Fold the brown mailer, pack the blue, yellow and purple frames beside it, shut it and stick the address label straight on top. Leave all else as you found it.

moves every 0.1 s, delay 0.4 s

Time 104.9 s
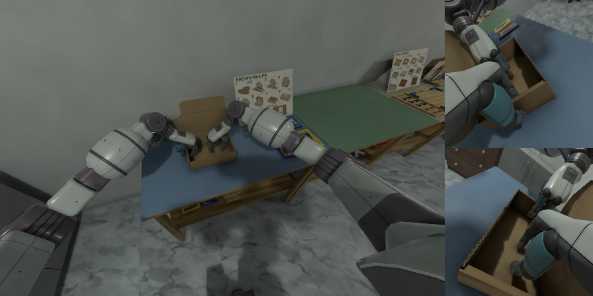C548 R494656386499600500404499472016t522533653i523584655m508554593e598606320 L456654374497600501404497472004t521461653i525431652m509444574e380610272 E487548

hold
Ri498511501
hold
hold
hold
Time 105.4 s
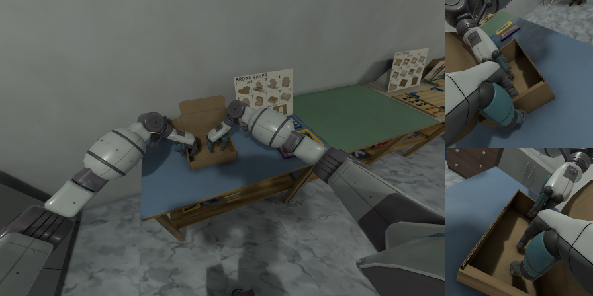C548 R494656385499600500404499472016t521532653i523584655m508554593e598606320 L456653374499600501404500472002t521460653i525431652m509444577e380610272 E487548

hold
Rt499500500
hold
Ri498510502
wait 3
Rt500499500i498512501 L501503501m500501502
R500512500 L501502501t501497498i499495501m500499504
L500500501t500504499i498488502m500504508
R499513500t501499500i498512501 L500497501t500508500i498486502m500502510
L499494501t500508501m500501509
R499512500t501498500 L498491502i499495501m500500508
R500510500 L497485502m500500504
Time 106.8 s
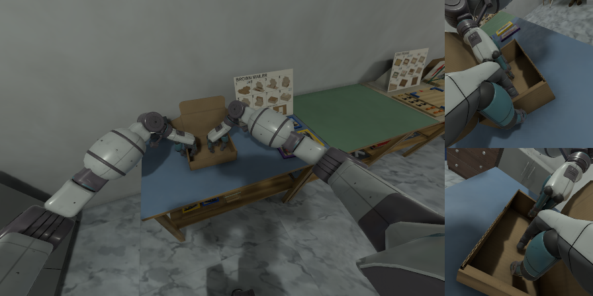C549 R494656385499600500404499472016t521533653i523584655m508554593e598606320 L456653374500600501404500472005t521461653i524426653m509444580e380610272 E487548

R500506500t501498501 L497478501500500498500m499500503
R500496500i498512502 L496471500501500497500m499499502
R500484501t500502500i500501501m500500499 L496469500501500496500t500499500e491490499
R502469502t500501500i501495499m500500499 L496475499501500496500e493491499
R506461502i501492499m501500500 L498483499500500496500e496495499
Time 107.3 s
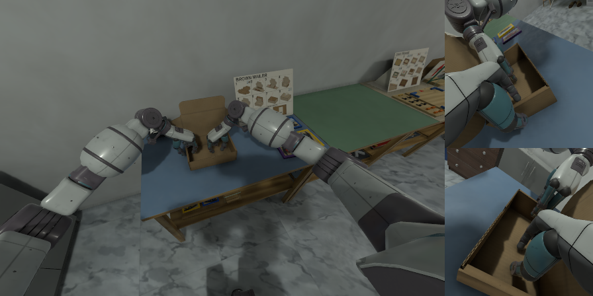C549 R494656385499600500404499472018t522531653i523585655m508554593e598606319 L455645374501600500404501471018t521469654i523416655m509446591e378607272 E487548

R510462502500499500500i500496499m500500501 L500493498
R515466504499499501500 L500499500
R521475507499500502500
R528485509498500503500e517490497
R532494509498500503500
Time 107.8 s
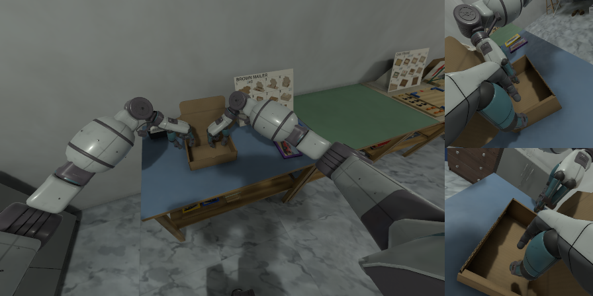C549 R496641386500600501404500472018t522532653i522586655m509554593e601601322 L454634373507600502404507471017t521468654i523415655m508446592e375604271 E487548

R532497510498500503500
R524500507499500503500
R515501505
R507502502
hold
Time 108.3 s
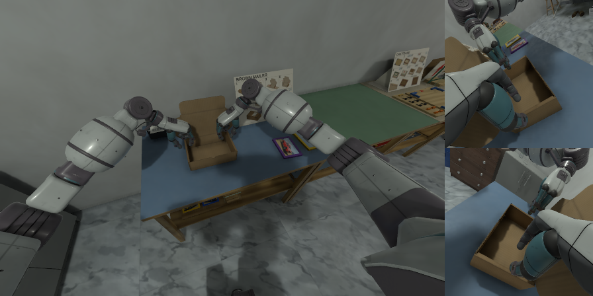C549 R509633390495600499404495471017t522532654i523585655m508554593e608596320 L454634373507600502404507471017t521468654i523415655m508446592e375604271 E487548

hold
hold
hold
hold
L500501499
R499500499 L500501498
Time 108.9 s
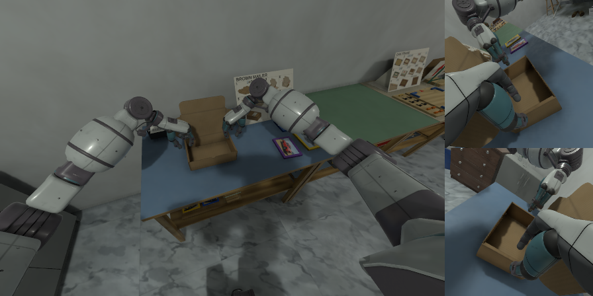C549 R514633391494600498404493471017t522532654i523585655m508554593e610596319 L454634373507600502404507471017t521468654i523415655m508446592e375604271 E487548

hold
hold
L500500500
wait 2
R500497497 L497497497
R500493493500501500500 L493493493500500501500
R499485487500503499500 L485484486
R498479481500504498500 L479477479500499502500
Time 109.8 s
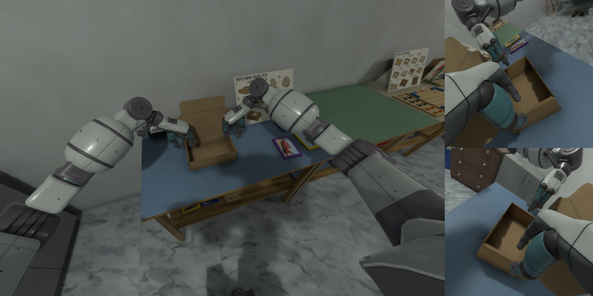C549 R513633391494600498404493471017t522532654i523585655m508554593e610596319 L454634373507600502404507471017t521468654i523415655m508446592e375604271 E487548

R497472476500504498500 L473471475499499502500
R497470474500505498500 L471470473499499502500
R497470474500505498500e516488496 L470469472499500502500
R497471475500505498500 L471469472498500502500
R497472476500504498500 L473471474498499502500
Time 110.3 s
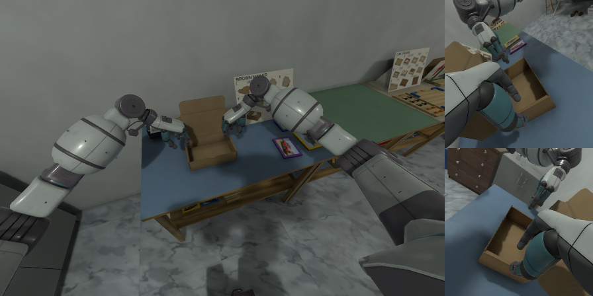C549 R513626385495600499403495475017t522532654i523585655m508554593e615594317 L447627366504600502405505471017t521468654i523415655m508446592e367600265 E487548

R497475479500504498500 L475474478498499502500
R498481485500503499500 L482481483
R499488490 L488487490
R500495496499501500500 L495495496
hold
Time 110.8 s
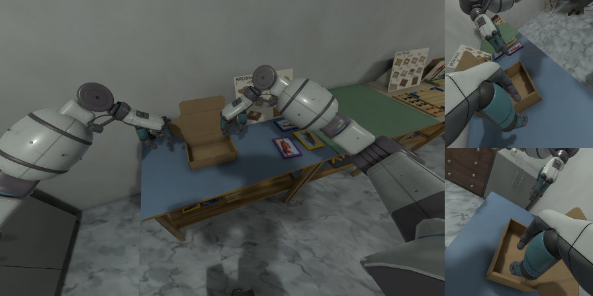C549 R511611372499600500401499483017t522532654i523585655m508554593e622589315 L433611353501600501405501469017t521468654i523415655m508446592e356592254 E487548

hold
hold
hold
hold
hold
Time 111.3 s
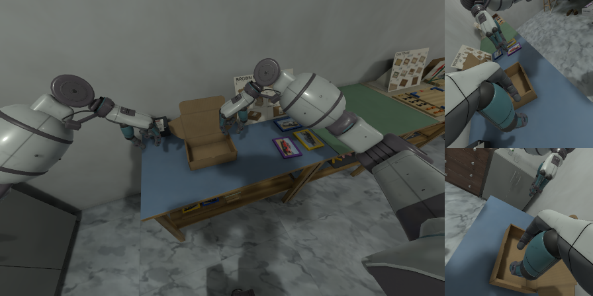C549 R511607368500600500401500486017t522532654i523585655m508554593e623587315 L429607349500600500405500469017t521468654i523415655m508446592e354590252 E487548

R500500500 L500500500
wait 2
B501499504
B504496516
L499500500 B509492533
B514488550
B517485562
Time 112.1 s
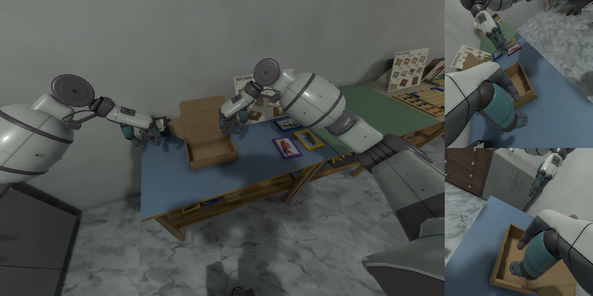C549 R511607368500600500401500486017t522532654i523585655m508554593e623587315 L429607349500600500405500469017t521468654i523415655m508446592e354590253 E487548

B519483570
B520482573
B520483570
B517485561
B513488548
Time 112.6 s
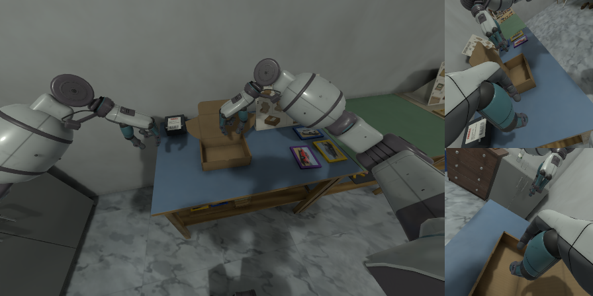C549 R511607368500600500401500486017t522532654i523585655m508554593e623587315 L428607349500600500405500469017t521468654i523415655m508446592e353590252 E487548

B508492532
B504496514
hold
hold
hold
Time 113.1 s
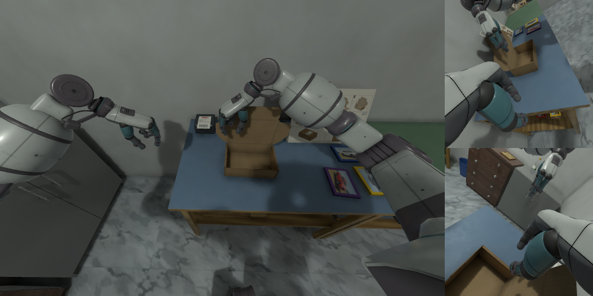C549 R511607368500600500401500486017t522532654i523585655m508554593e623587315 L428607349500600500405500469017t521468654i523415655m508446592e353590251 E487548

hold
hold
Lt500502500i500498500m500500501
Lt500511502i500487502m500499514
Lt500527502i500471502m499488538
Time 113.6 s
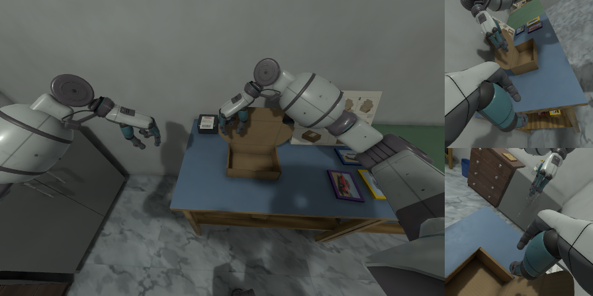C549 R511607368500600500401500486017t522532654i523585655m508554593e623587315 L428607349500600500405500469017t521468654i523415655m508446592e353590252 E487548

Lt500538499i503467500m497453556
Lt501531497i507470496m498429545
Lt500521496m499438522
Lm500469504
Li502497499m500489499
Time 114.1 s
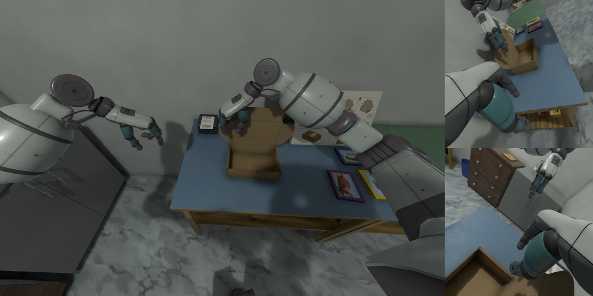C549 R511607368500600500401500486017t522532654i523585655m508554593e623587315 L428607349500600500405500469062t521493656i523388657m507433633e353590252 E487548

hold
Rt500498500i500504500
Rt499480502i500524499m499505512
Rt499453496i501546493m497534540
Rt500436483i504562480m497573543
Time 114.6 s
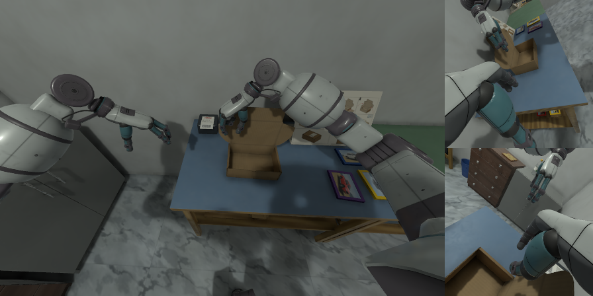C549 R511607368500600500401500486017t522532654i523585655m508554593e623587315 L428607349500600500405500469119t521513652i530371654m506371655e353590252 E487548

Rt500446477i506550478m498594524
Rt500468480i506528484m500568502
Rt500488488i504512491m501532493
Rt500496495i502504497m501514494
Rm500508496
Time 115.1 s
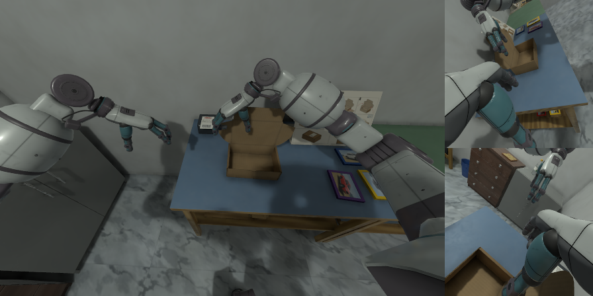C549 R511607368500600500401500486119t521468642i526648639m505622641e623587315 L428607349500600500405500469119t521513652i530370653m506370654e353590252 E487548

hold
hold
hold
hold
R507502499500501500500t500504502i500496503m500497503 L507500500t500492501i500507501m500503500
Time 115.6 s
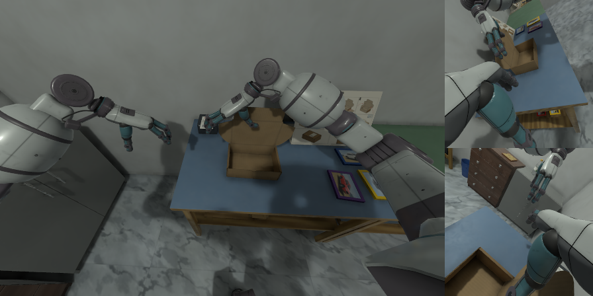C549 R511607368500600500401500486119t521456630i530660631m506660632e623587315 L428607349500600500405500469119t521513652i530370653m506370654e353590252 E487548

R515506497500502500500t500505504i500494505m500495505 L517501501t500489501i500510501m500507500
R529511494500503500500t501505504i500495505m500495505 L533502501t500487501i500512501m500510500
R542515491500504501500t501502502i500499501m500499500 L546503502500499500500t500488500i500511500m500511500
R551518489500505501500t500507505i500496502m500498500 L556503502t500489500i500511500m500511500
R554520488500506501500t500499499i500499500m500501500 L559503502t500489500i500511500m500511500
R554520488500506500500t500503502i500497503m500498502 L557503502501499500500t500489500i500510500m500511500
R553520488499506500500t500498499i500502500m500500501 L551503503t500489500i500510500m500511500
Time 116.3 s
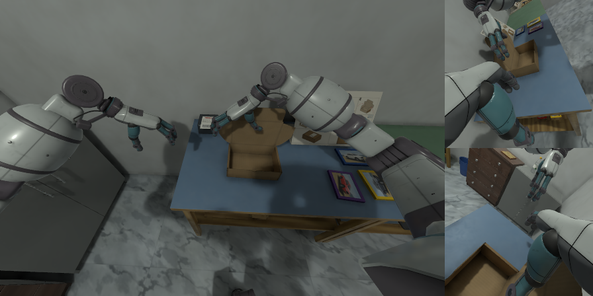C549 R522611366500600500401500490119t522461634i530655635m506655636e633587307 L440608349500600500405500469096t521499653i530384655m506380654e358592257 E487548

R553520489499506500500t500501501i500501499e539470458 L538502502t500489500i500511500m500511500
R554521488500506500500t500498499i500501499m500500501 L525502501t500491500i500511500m500511500
R555519489500506500500t500499499 L512501500t500491500i500511500m500511500
R554518489500506500500 Lt500492500i500505500m500511500
R555515492 L499500500t500492500i500505500m500510500
